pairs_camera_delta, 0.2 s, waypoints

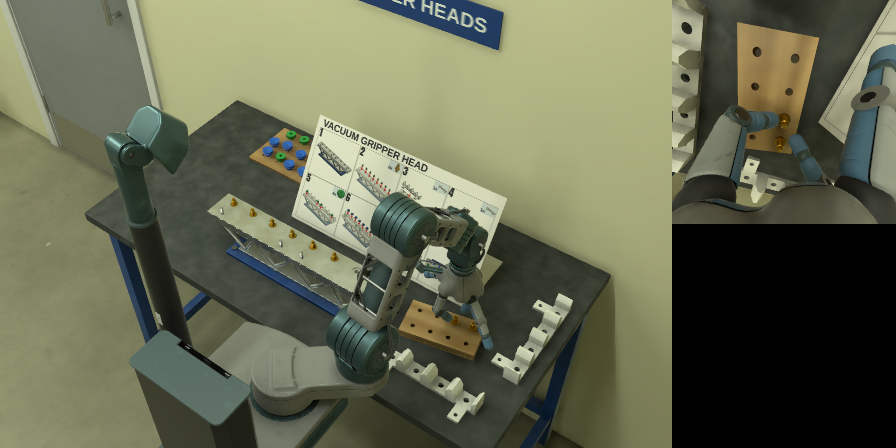R 288 210 1907, 3 70 71, 87 -36 32, 27, tips 0 -23 158, 124 0 138, 0 23 157, -124 0 138. Base. Camera 1579, -3 -70 -71

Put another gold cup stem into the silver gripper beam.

position x=+1 y=+11 z=+11 rotation rx=+0.2 ry=+0.2 rz=-0.1 grip=-1 thumb thumb_x=+0 thumb_y=+0 thumb_z=+0 index index_x=-1 index_y=+0 index_z=+0 middle middle_x=+0 middle_y=-1 middle_z=+0 ring ring_x=+0 ring_y=+0 ring_z=+0 | base forward=+0 left=+0 turn_left=+0.0
